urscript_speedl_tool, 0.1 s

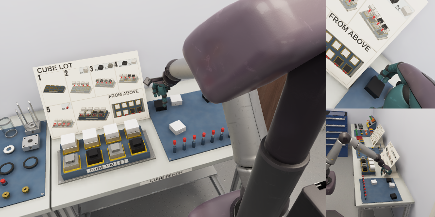R -26 709 884, -1 100 -1, -41 0 91, 62, tips 15 8 124, 24 85 125, 6 85 126, -10 40 66, -21 39 59. Base. Camera 1602, -1 65 76, 100 2 0

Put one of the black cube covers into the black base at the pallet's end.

speedl(in_tool([-0.023, 0.091, 0.072, 0.04, 0.01, 0.34]), a=5)
rq_move(85)
set_thumb([0.000, 0.000, 0.000])
set_index([0.000, 0.000, 0.000])
set_middle([0.000, 0.000, 0.000])
set_ring([0.000, 0.000, 0.000])
set_little([0.000, 0.000, 0.000])
set_base([0.000, 0.000, 0.00])
